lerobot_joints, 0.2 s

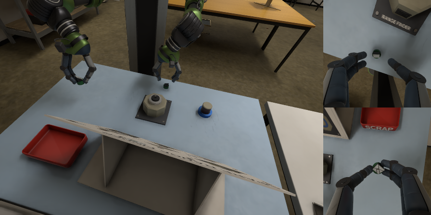R joints 26 -12 108 44 -86 69, 453 -301 942, 38 -8 -92, -21 -98 -1, 17, tips 0 -17 144, 12 17 146, -12 17 146. L joints -21 -8 97 37 -79 99, 387 40 878, 4 3 -100, -14 -99 -4, 48, tips 0 33 146, 12 -31 146, -12 -32 146. Torso joints 782. Base. Camera 937 -124 1316, -64 18 -75, 18 98 9
{"right_j1.pos": 25.8, "right_j2.pos": -12.1, "right_j3.pos": 108.2, "right_j4.pos": 44.5, "right_j5.pos": -86.4, "right_j6.pos": 69.3, "right_grip.pos": 13, "right_thumb_x.pos": 0.0, "right_thumb_y.pos": -16.9, "right_thumb_z.pos": 144.4, "right_index_x.pos": 11.5, "right_index_y.pos": 16.9, "right_index_z.pos": 146.4, "right_middle_x.pos": -11.5, "right_middle_y.pos": 16.8, "right_middle_z.pos": 146.2, "left_j1.pos": -21.2, "left_j2.pos": -7.8, "left_j3.pos": 96.8, "left_j4.pos": 36.8, "left_j5.pos": -79.5, "left_j6.pos": 98.6, "left_grip.pos": 38, "left_thumb_x.pos": 0.0, "left_thumb_y.pos": 33.3, "left_thumb_z.pos": 145.6, "left_index_x.pos": 11.5, "left_index_y.pos": -31.5, "left_index_z.pos": 146.1, "left_middle_x.pos": -11.5, "left_middle_y.pos": -31.9, "left_middle_z.pos": 146.4, "t1.pos": 782.5, "forward.pos": 0.0, "left.pos": 0.0, "turn_left.pos": 0.0}

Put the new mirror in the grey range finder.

{"right_j1.pos": 27.0, "right_j2.pos": -12.2, "right_j3.pos": 108.2, "right_j4.pos": 44.1, "right_j5.pos": -86.3, "right_j6.pos": 69.1, "right_grip.pos": 2, "right_thumb_x.pos": 0.0, "right_thumb_y.pos": -6.2, "right_thumb_z.pos": 140.0, "right_index_x.pos": 11.5, "right_index_y.pos": 7.5, "right_index_z.pos": 142.6, "right_middle_x.pos": -11.5, "right_middle_y.pos": 6.9, "right_middle_z.pos": 142.7, "left_j1.pos": -21.1, "left_j2.pos": -7.8, "left_j3.pos": 96.7, "left_j4.pos": 36.9, "left_j5.pos": -79.5, "left_j6.pos": 98.5, "left_grip.pos": 38, "left_thumb_x.pos": 0.0, "left_thumb_y.pos": 33.2, "left_thumb_z.pos": 145.6, "left_index_x.pos": 11.5, "left_index_y.pos": -31.7, "left_index_z.pos": 146.1, "left_middle_x.pos": -11.5, "left_middle_y.pos": -32.1, "left_middle_z.pos": 146.4, "t1.pos": 782.5, "forward.pos": 0.0, "left.pos": 0.0, "turn_left.pos": 0.0}
